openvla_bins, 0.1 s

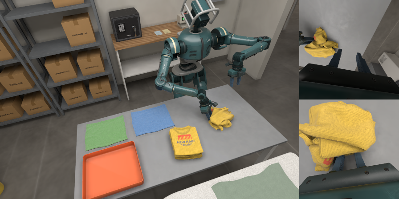R 456 130 1282, 44 79 43, -52 61 -59, 30. L 633 -115 1264, 14 83 54, 95 -26 15, 45. Base. Camera 1818, -9 -73 -68

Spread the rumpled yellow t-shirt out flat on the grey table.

128 128 128 128 128 128 47 128 128 128 128 128 128 104 128 128 128
